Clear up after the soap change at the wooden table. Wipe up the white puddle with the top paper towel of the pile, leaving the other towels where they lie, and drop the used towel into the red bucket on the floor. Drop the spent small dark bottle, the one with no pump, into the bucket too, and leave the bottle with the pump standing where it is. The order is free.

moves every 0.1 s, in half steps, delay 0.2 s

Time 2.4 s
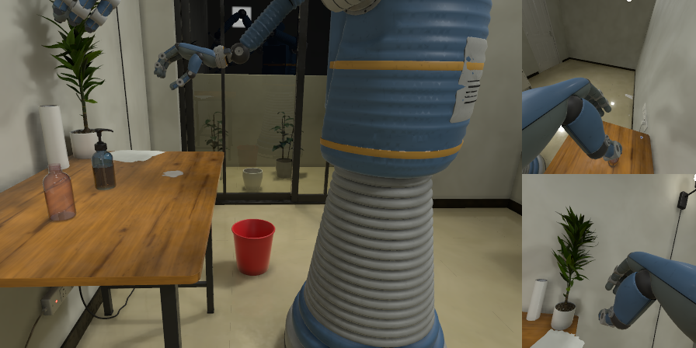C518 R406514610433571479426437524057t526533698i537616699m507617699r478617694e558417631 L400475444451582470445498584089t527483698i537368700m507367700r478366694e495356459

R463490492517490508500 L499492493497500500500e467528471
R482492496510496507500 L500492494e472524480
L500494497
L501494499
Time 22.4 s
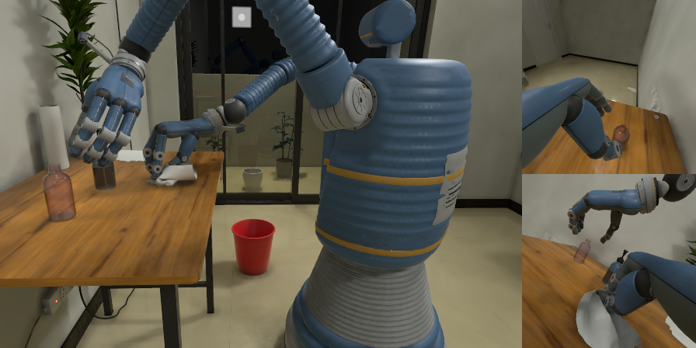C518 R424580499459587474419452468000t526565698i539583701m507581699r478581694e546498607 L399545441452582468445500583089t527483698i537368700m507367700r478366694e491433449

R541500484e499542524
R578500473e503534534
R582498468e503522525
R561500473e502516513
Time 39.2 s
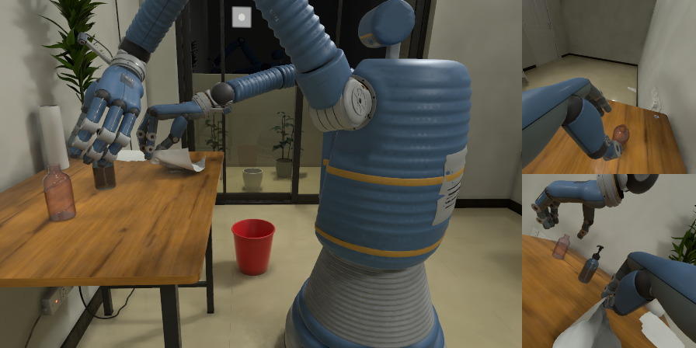C518 R416571520460588477417454468000t525566697i539584701m507581699r478581694e549508621 L399546441452582469445500583089t527483698i537368700m507367700r478366694e491433449

R516546515
R496532516
R483516520
R482504516
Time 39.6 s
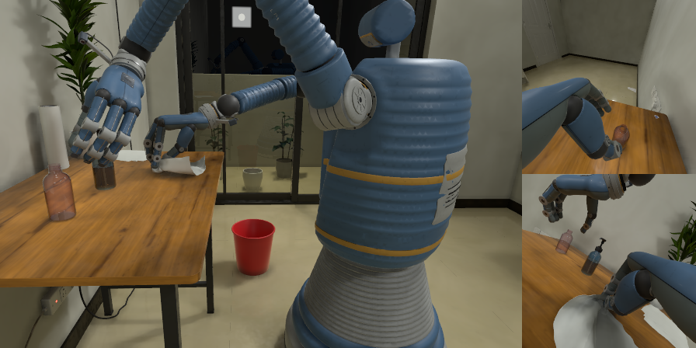C518 R419580523458587475418452469000t525566697i539584701m507581699r478581694e551519627 L399546441452582469445500583089t527483698i537368700m507367700r478366694e491433449

R490504504
R515504479e494520489
R541504456e496530493
R548504446e497536494
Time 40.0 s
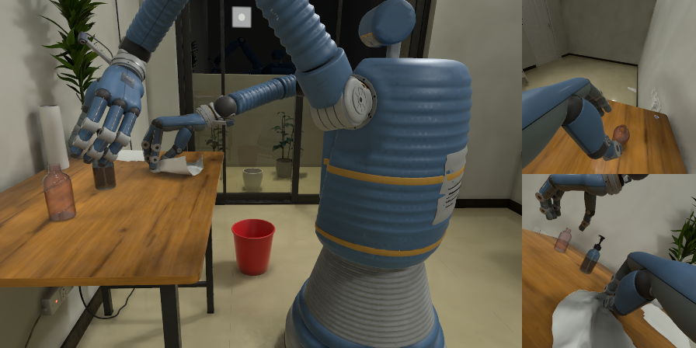C518 R417580525459588475418452468000t525566697i539584701m507581699r478581694e551518626 L399546441452582469445500583089t527483698i537368700m507367700r478366694e491433449

R539504454
R506504486
R475504514
R449504537e488474472
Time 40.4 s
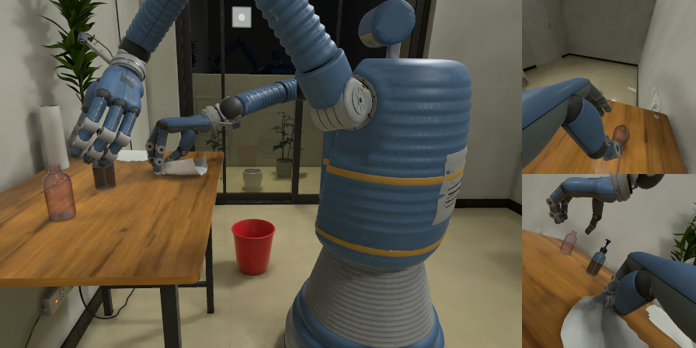C518 R422580518458587476418452469000t525566697i539584701m507581699r478581694e551522627 L399546441452582469445500583089t527483698i537368700m507367700r478366694e491433449

R441504546e487476470 Le486510503
R462504530
R489504506
R524504473
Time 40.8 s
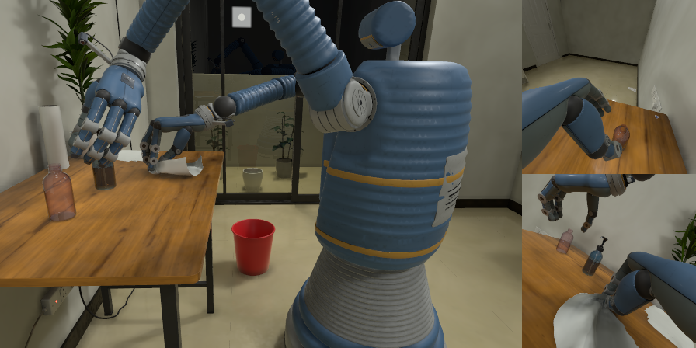C518 R415580522459588474418453468000t525566697i539584701m507581699r478581694e549518624 L399546441452582469445500583089t527483698i537368700m507367700r478366694e492434449

R548504449e497542497
R552504442
R539504454
R506504486
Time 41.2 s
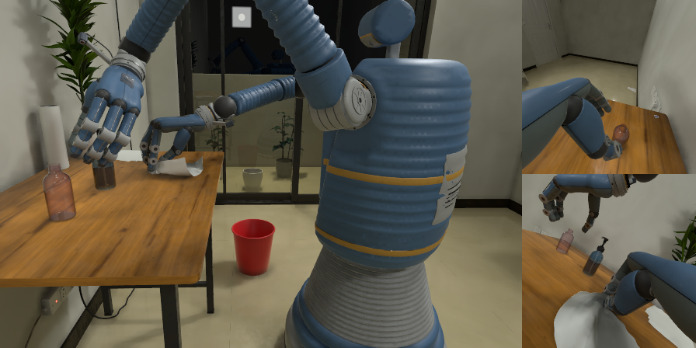C518 R418580519459588475418452469000t525566697i539584701m507581699r478581694e549519624 L399546442452582468445500583089t527483698i537368700m507367700r478366694e491433449

R475504514 L503496500
R451504536e487476470
R442504547e486478469 L501496501
R462504530
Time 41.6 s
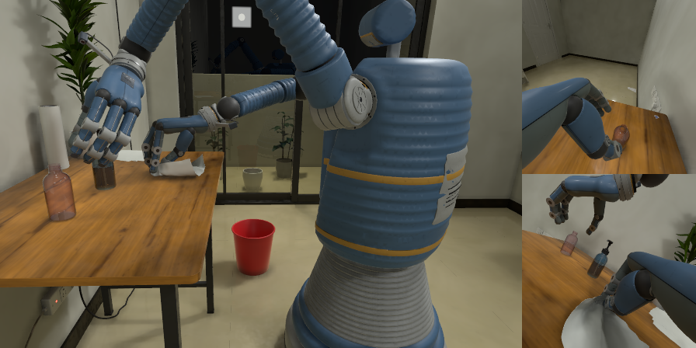C518 R419580516458587475418452468000t525566697i539584701m507581699r478581694e549521623 L399545441452582469445500583089t527483698i537368700m507367700r478366694e491433449

R489504506
R524506473 L503496500
R546504450 L504496499
R552504442e497540494
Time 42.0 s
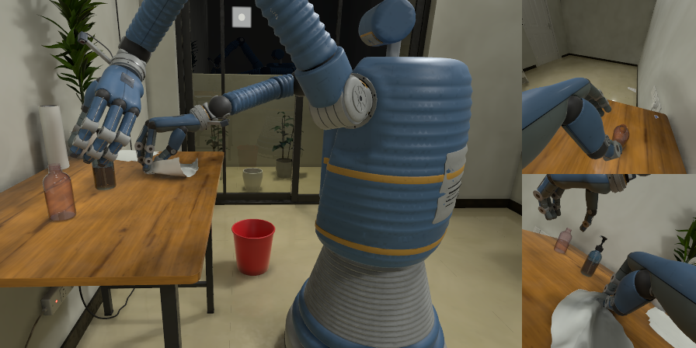C518 R413580520459588475418453468000t525566697i539584701m507581699r478581694e548517620 L399546442452582468445500583089t527483698i537368700m507367700r478366694e491432449

R539504452e494530489
R507504484 L503496500
R479500513
R478476531500502500500
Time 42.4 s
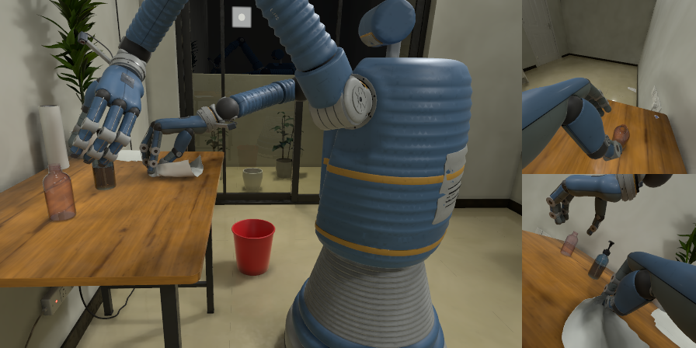C518 R419580513458587476418452469000t525566697i539584701m507581699r478581694e548522621 L399546441452582469445500583089t527483698i537368700m507367700r478366694e491433449

R489446543500508500500e506458508
R512410548500514500500e514448525
R530386555501518499500e523434537
R540388568501520499500 L506494500
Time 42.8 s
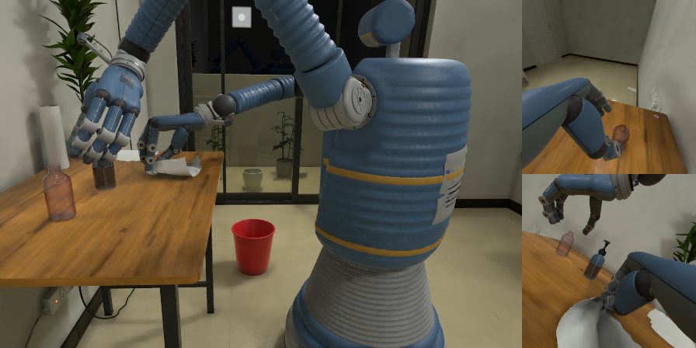C518 R416577517458587476417452470000t525566697i539584701m507581699r478581694e548519621 L399546441452582469445500583089t527483698i537368700m507367700r478366694e491433449

R549400582503520497500
R555420596503520497500e544440563
R559434606503520497500e550450569
R562444611503518497500e554456570
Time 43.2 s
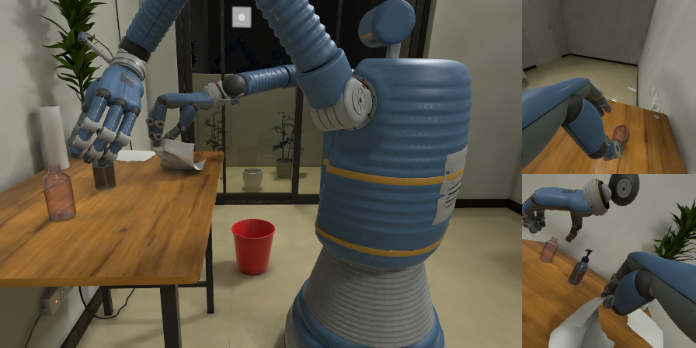C518 R422560529455587481415452480000t525566697i539584701m507581699r478581694e553509629 L399545441452582469445500583089t527483698i537368700m507367700r478366694e491433449

R562450614503518497500e559454569
R563450615501518496500e561454566
R562450614503520494500e563454562
R559454608503518494500e560456553
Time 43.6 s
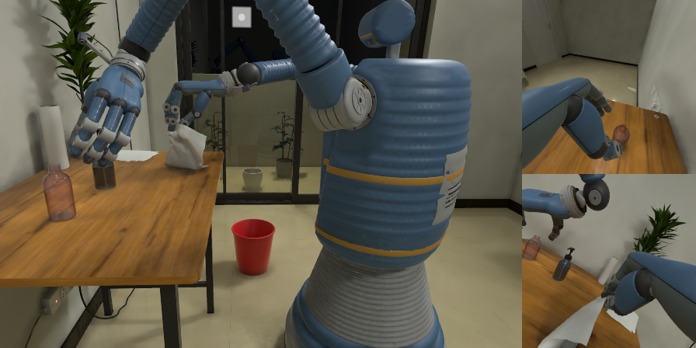C518 R431551547453587487413451489000t525566697i539584701m507581699r478581694e562502642 L399546441452582469445500583089t527483698i537368700m507367700r478366694e491433449

R553456597503516494500e554462545
R542466577503512494500
R530474555501510496500
R520484531503506497500
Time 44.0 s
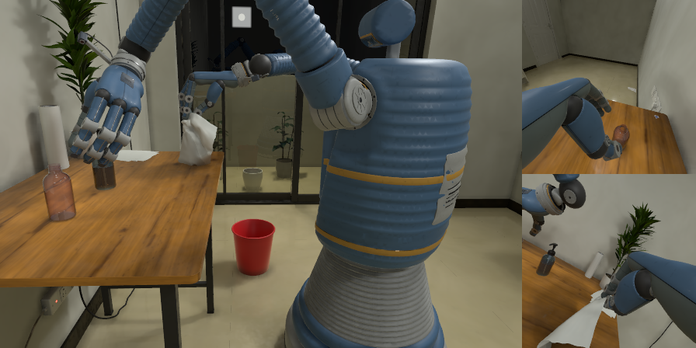C518 R440544564452588491412452498000t525566697i539584701m507581699r478581694e573497653 L399546441452582469445500583089t527483698i537368700m507367700r478366694e491433448

L503496500
hold
hold
hold
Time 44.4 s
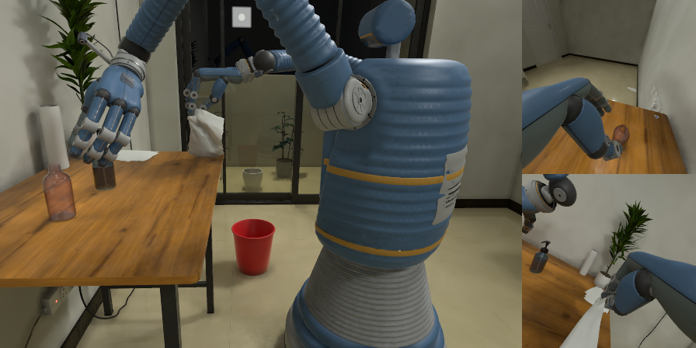C518 R442542570453588494412453500000t525566697i539584701m507581699r478581694e578494657 L399546441452582469445500583089t527483698i537368700m507367700r478366694e491433448

hold
hold
hold
hold
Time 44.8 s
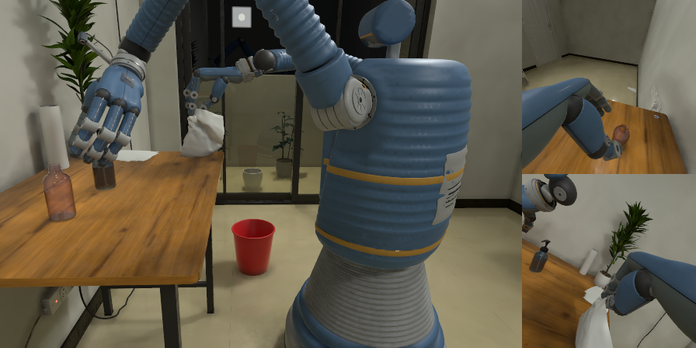C518 R443542570453588494412453500000t525566697i539584701m507581699r478581694e578493657 L399546441452582469445500583089t527483698i537368700m507367700r478366694e491433449

hold
hold
hold
hold
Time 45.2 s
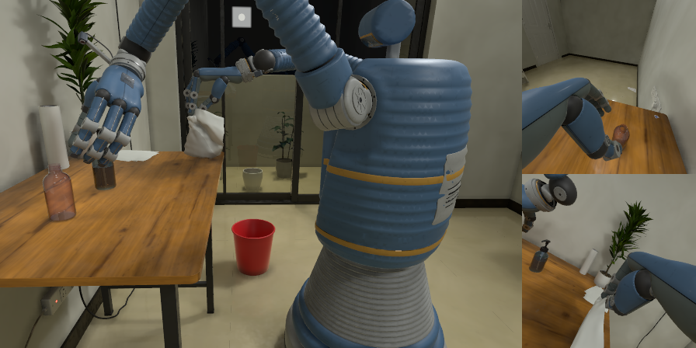C518 R443542570454588494412453500000t525566697i539584701m507581699r478581694e578493656 L399546441452582469445500583089t527483698i537368700m507367700r478366694e491433449

hold
hold
hold
hold
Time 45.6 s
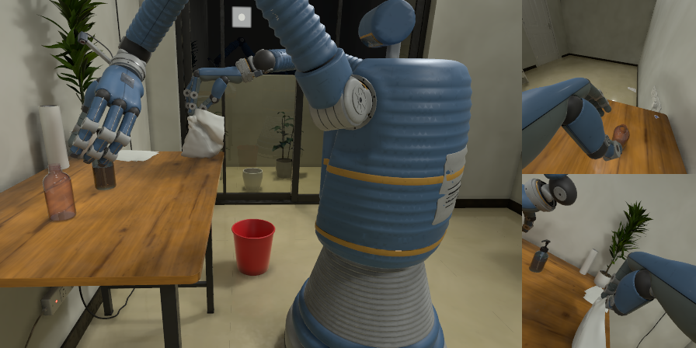C518 R443542570454588494412453500000t525566697i539584701m507581699r478581694e578493656 L399546441452582469445500583089t527483698i537368700m507367700r478366694e491433449

hold
R513496521500502500500
R526496545500504500500
R544494577500508500500e551504545
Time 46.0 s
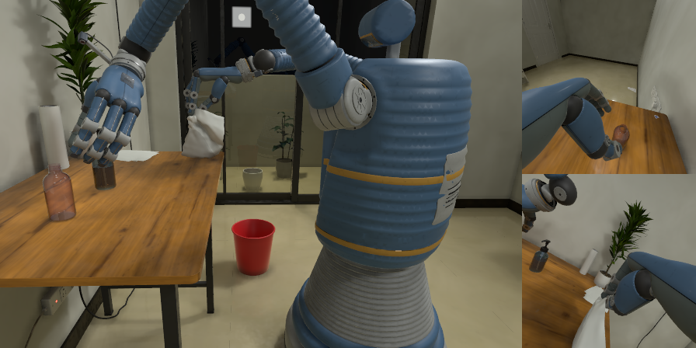C518 R443542570454588494412453500000t525566697i539584701m507581699r478581694e578493656 L399546441452582469445500583089t527483698i537368700m507367700r478366694e491433449

R559494600500508500500e570506557
R567498614501510499500e583510564
R569504621501510499500e588514564
R570514622501512499500e590516560
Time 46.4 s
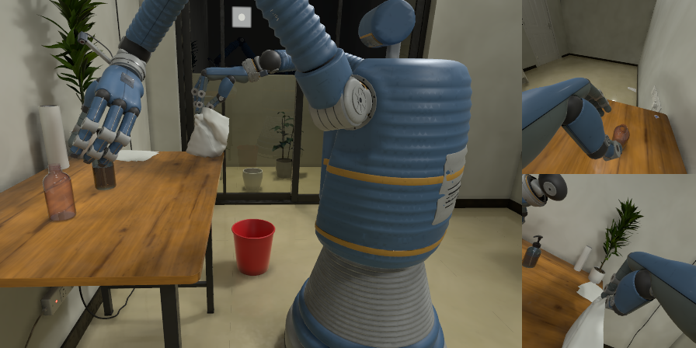C518 R449541582453588496412453503000t525566697i539584701m507581699r478581694e585493663 L399546441452582469445500583089t527483698i537368700m507367700r478366694e491433449

R569524624501512499500e591520556
R569536621501514499500e590526552
R566546618503514497500e585532547
R565558614503514497500e580542542
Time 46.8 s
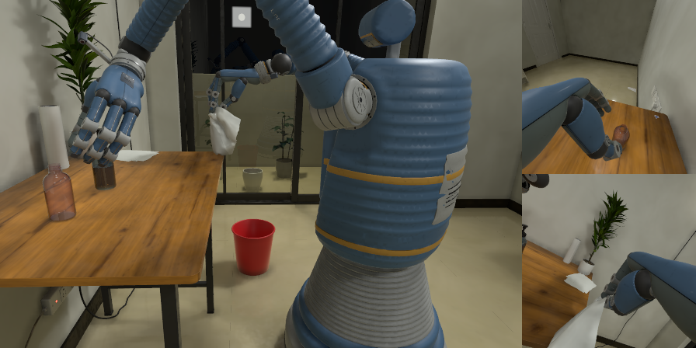C518 R460544602452588500413452508000t526566697i539584701m507581699r478581694e601496674 L399546441452582469445500583089t527483698i537368700m507367700r478366694e491433448

R562568611503514497500e580544539
R557578607503514497500e571554533
R555586601501514499500e567562529
R552594596501514499500e562564525
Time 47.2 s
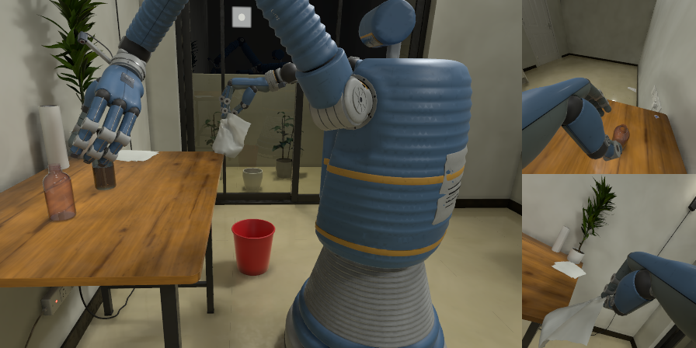C518 R470553620452587504414452514000t526566697i539584701m507581699r478581694e616502681 L399546441452582469445500583089t527483698i537368700m507367700r478366694e491433448

R550600592501512499500e561566521
R547602589503512497500e558564518
R547602589503514497500e555566515
R547602586501514499500e552566512
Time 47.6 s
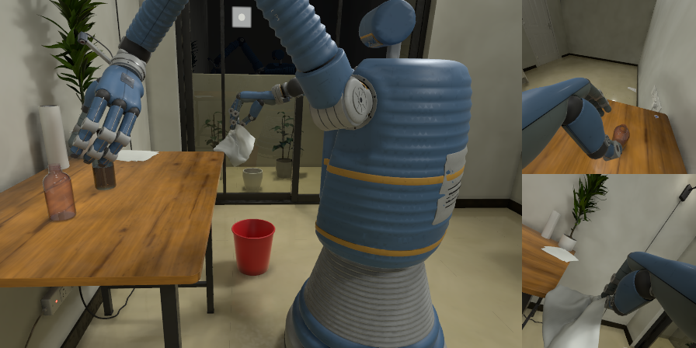C518 R477568636452587508415451520000t526566697i539584701m507581699r478581694e628512686 L399546441452582469445500583089t527483698i537368700m507367700r478366694e491433448

R547604586501514499500e554568508
R547606583501514499500
R545606583503514500500
R544608580503514500500e545568500
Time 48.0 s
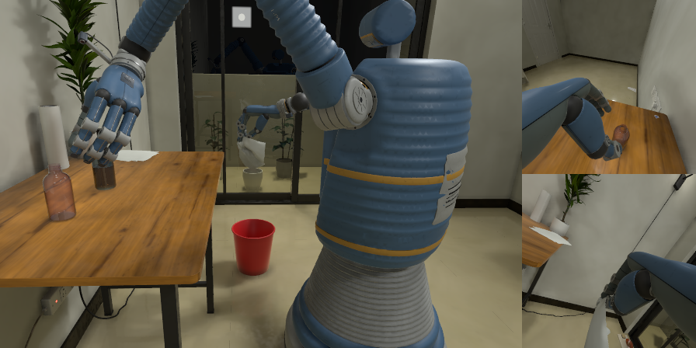C518 R485585650453588512416452526000t526566697i539584701m507581699r478581694e638523689 L399546441452582469445500583089t527483698i537368700m507367700r478366694e491433448

R543612579503514500500
R543616573501512499500
R539618569501512501500
R537622562501512501500e523572489
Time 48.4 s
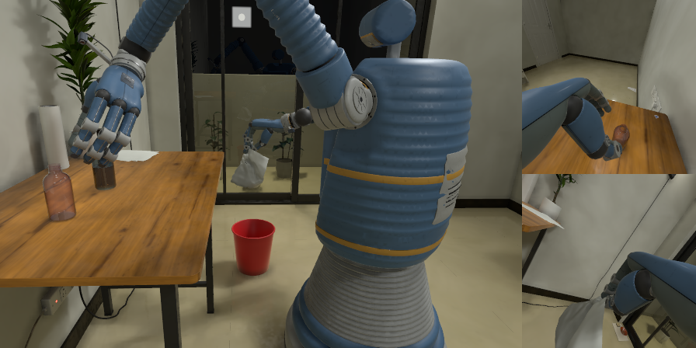C518 R491603663454587517418451531000t526566697i539584701m507581699r478581694e646534689 L399546441452582469445500583089t527483698i537368700m507367700r478366694e491433448

R532628553501512501500e514578486
R527632544503510500500e506582483
R523634534503510500500e497582480
R517638525503508500500e489584477
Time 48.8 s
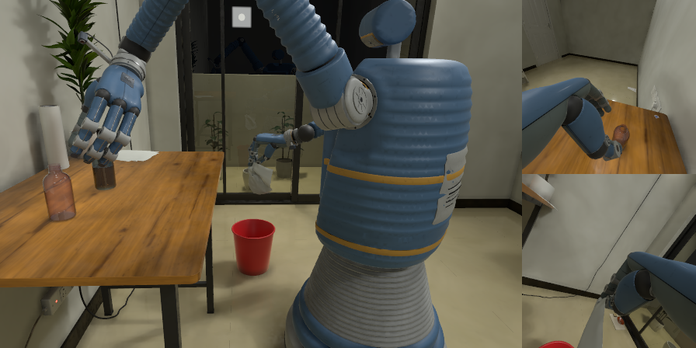C518 R497623674455587520421451536000t526566697i539584701m507581699r478581694e651544687 L399545441452582469445500583089t527483698i537368700m507367700r478366694e491433448

R514638520501508501500e483584475
R510636515e480584472
R509634511500506500500e477582469
R504632507
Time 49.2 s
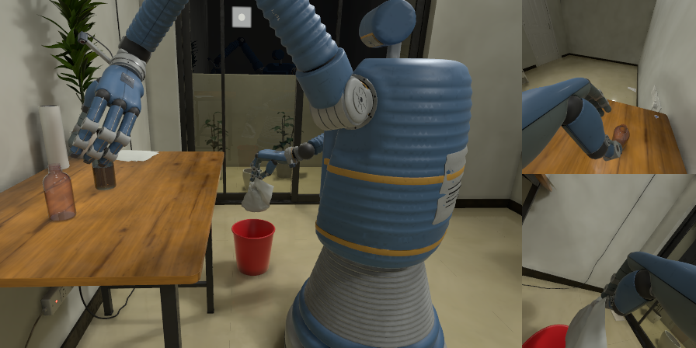C518 R499645678456587522422451539000t526566697i539584701m507581699r478581694e651557684 L399546441452582469445500583089t527483698i537368700m507367700r478366694e491433448

R501630504
R499628501e469580461
R499628501
R497628500
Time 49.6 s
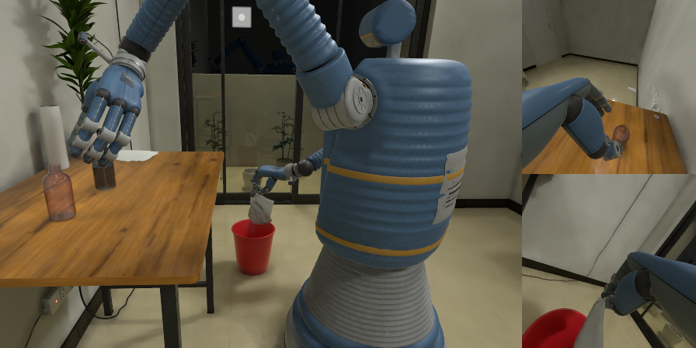C518 R500667680457587523422451540000t526566697i539584701m507581699r478581694e648569679 L399546441452582469445500583089t527483698i537368700m507367700r478366694e491433448

R497626500e464582448
R499622499
R500612500
R500590500
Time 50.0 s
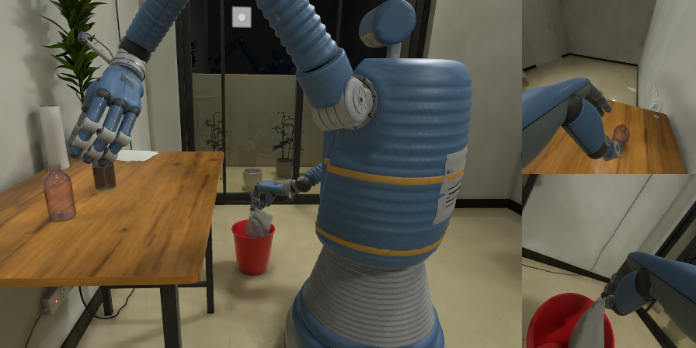C518 R499688680457587523422451540000t526566697i539584701m507581699r478581694e643581673 L399546441452582469445500583089t527483698i537368700m507367700r478366694e491433448

R497564500
R497534500
R499514499
hold
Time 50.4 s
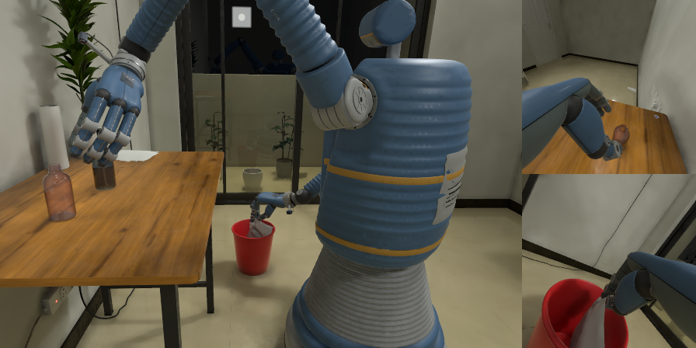C518 R499704680457587523422451540000t526566697i539584701m507581699r478581694e638591666 L399546441452582469445500583089t527483698i537368700m507367700r478366694e491433448

hold
hold
hold
hold
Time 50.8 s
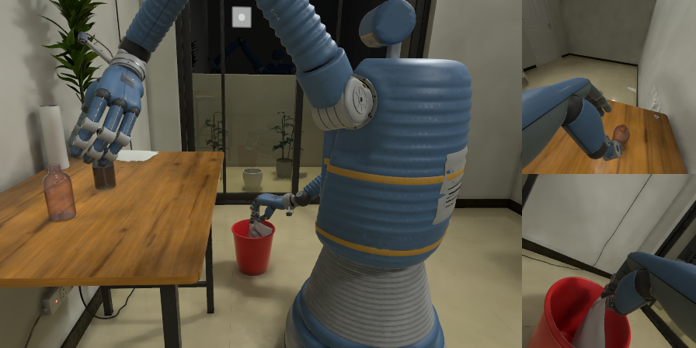C518 R499705680457587523423451540000t526566697i539584701m507581699r478581694e637592664 L399546441452582469445500583089t527483698i537368700m507367700r478366694e491433448

R499496501
R497496500
R496496501
hold
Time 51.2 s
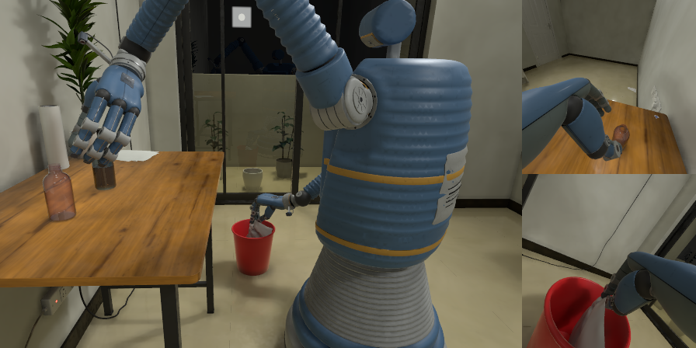C518 R499705680457587523423451540000t526566697i539584701m507581699r478581694e637592664 L399546441452582469445500583089t527483698i537368700m507367700r478366694e491433448

hold
hold
hold
hold
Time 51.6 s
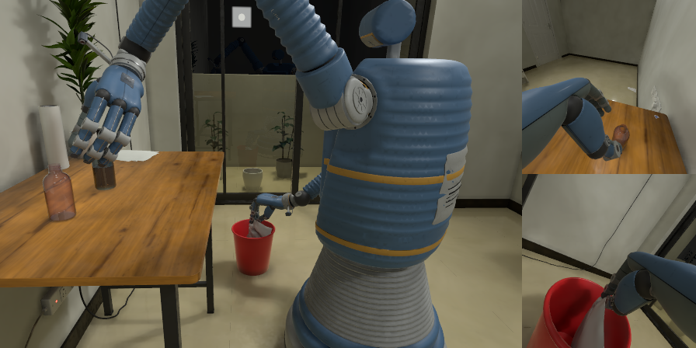C518 R498705680457587523423451540000t526566697i539584701m507581699r478581694e636592664 L399546441452582469445500583089t527483698i537368700m507367700r478366694e491433448

hold
hold
hold
hold
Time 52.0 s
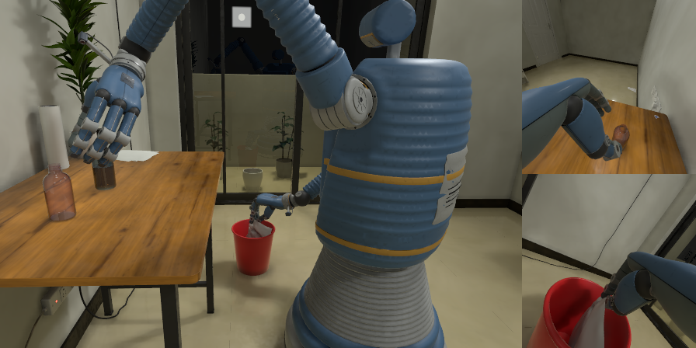C518 R498705680457587523423451540000t526566697i539584701m507581699r478581694e636592664 L399546441452582469445500583089t527483698i537368700m507367700r478366694e491433448

hold
hold
hold
hold
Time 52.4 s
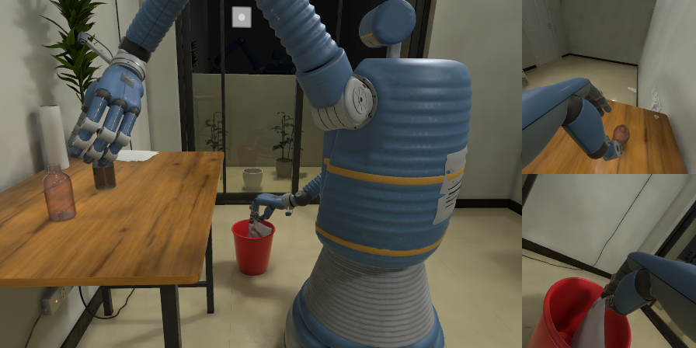C518 R498705681457587523423451540000t526566697i539584701m507581699r478581694e636592664 L399546441452582469445500583089t527483698i537368700m507367700r478366694e491433448

hold
hold
hold
hold
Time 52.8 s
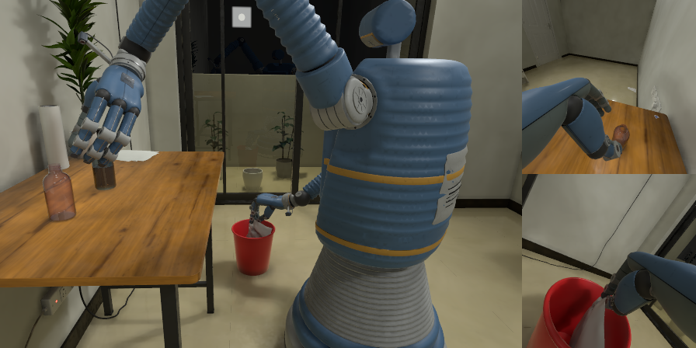C518 R498705681457587523423451540000t526566697i539584701m507581699r478581694e636592664 L399546441452582469445500583089t527483698i537368700m507367700r478366694e491433448

hold
hold
hold
hold
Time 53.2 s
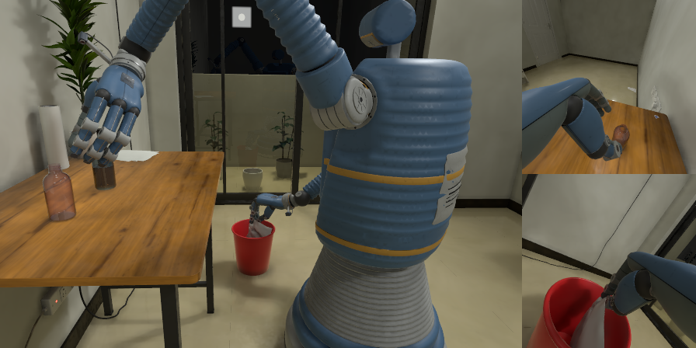C518 R498705681457587523423451540000t526566697i539584701m507581699r478581694e636592664 L399546441452582469445500583089t527483698i537368700m507367700r478366694e491433448

hold
hold
hold
hold
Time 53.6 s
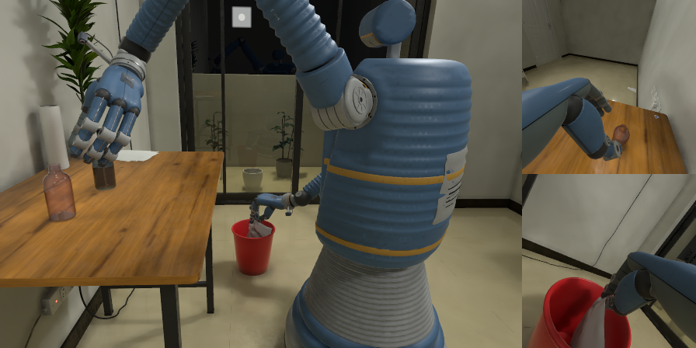C518 R498705681457587523423451540000t526566697i539584701m507581699r478581694e636592664 L399546441452582469445500583089t527483698i537368700m507367700r478366694e491433448

hold
hold
hold
hold
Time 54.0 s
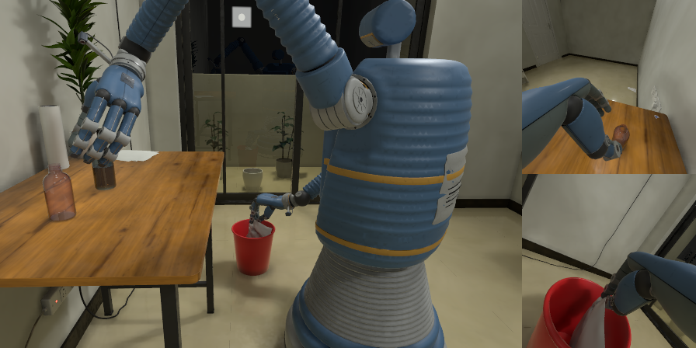C518 R498705681457587523423451540000t526566697i539584701m507581699r478581694e636592664 L399546441452582469445500583089t527483698i537368700m507367700r478366694e491433448

hold
hold
hold
hold
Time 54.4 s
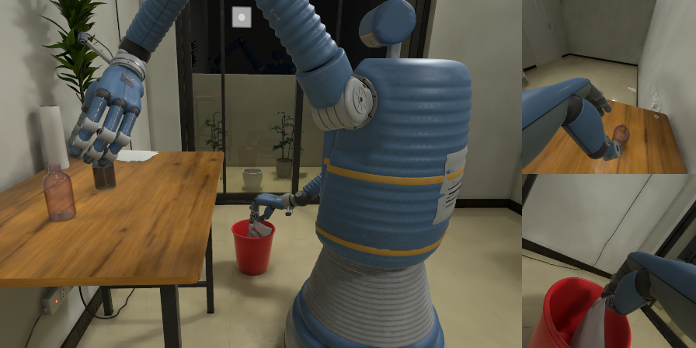C518 R498705681457587523423451540000t526566697i539584701m507581699r478581694e636592664 L399546441452582469445500583089t527483698i537368700m507367700r478366694e491433448

hold
hold
hold
hold
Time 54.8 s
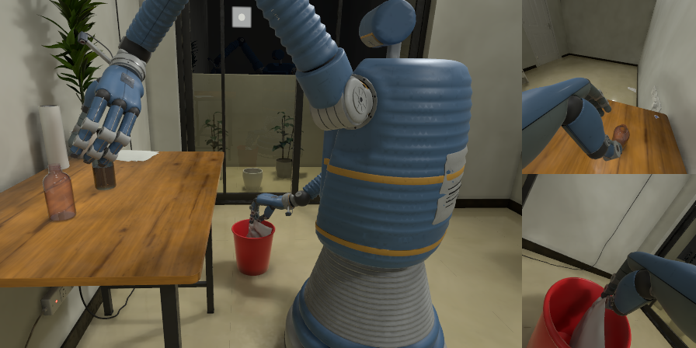C518 R498705681457587523423451540000t526566697i539584701m507581699r478581694e636592664 L399546441452582469445500583089t527483698i537368700m507367700r478366694e491433448

hold
hold
hold
hold
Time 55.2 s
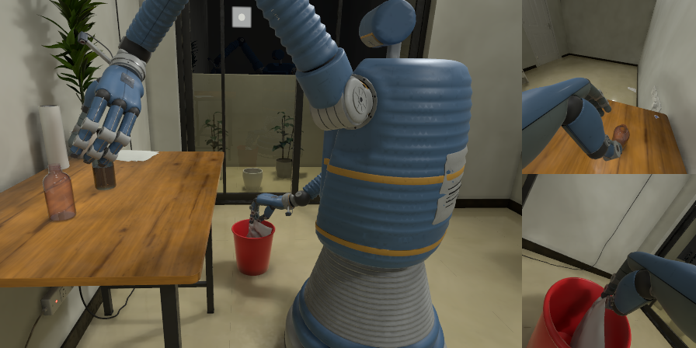C518 R498705681457587523423451540000t526566697i539584701m507581699r478581694e636592664 L399546441452582469445500583089t527483698i537368700m507367700r478366694e491433448

hold
hold
hold
hold
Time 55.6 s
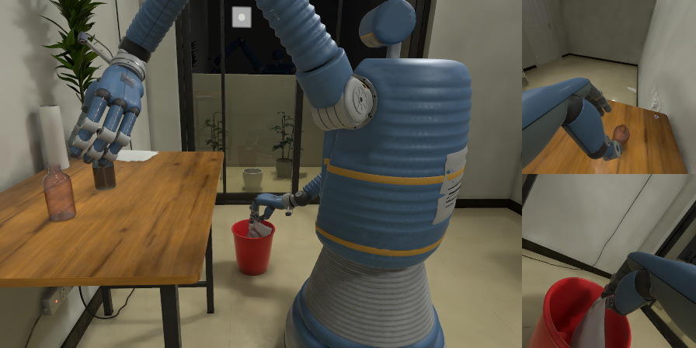C518 R498705681457587523423451540000t526566697i539584701m507581699r478581694e636592664 L399546441452582469445500583089t527483698i537368700m507367700r478366694e491433448

hold
hold
hold
hold
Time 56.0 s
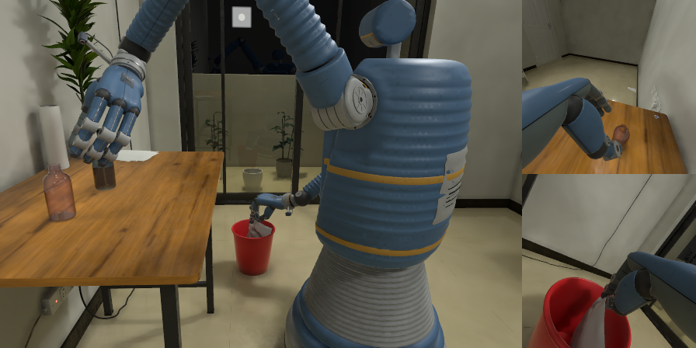C518 R498705681457587523423451540000t526566697i539584701m507581699r478581694e636592664 L399546441452582469445500583089t527483698i537368700m507367700r478366694e491433448

hold
hold
hold
hold
